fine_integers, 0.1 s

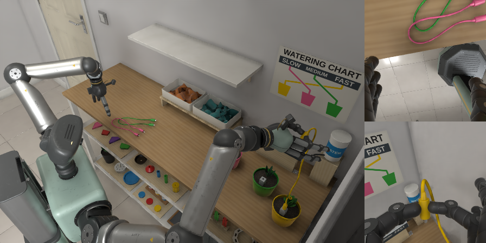R 741 -430 455, 93 -27 -24, -29 -95 -7, 7, tips 0 -14 129, 23 78 145, 0 11 131, -23 78 145. L 327 453 168, 0 0 -100, 0 -100 0, 126, tips 0 76 145, 23 -74 147, 0 -74 147, -23 -74 147. Base. Camera 86 -764 1107, 38 63 -68, 85 -53 -3
74072,-42962,45462,23449,-4195,18516,749,0,-1443,12892,2303,7757,14541,0,1076,13066,-2303,7750,14488,32699,45345,16764,31409,-1,-33,12610,0,7574,14486,2303,-7408,14653,0,-7409,14653,-2303,-7409,14653,0,0,0

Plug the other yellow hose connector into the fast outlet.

77100,-41443,44692,23186,-6057,18273,0,0,-481,12341,2303,7749,14547,0,-457,12098,-2303,7839,14465,32684,45361,16794,31397,-1,-43,12610,0,7574,14486,2303,-7410,14652,0,-7410,14652,-2303,-7410,14652,3,-6,0
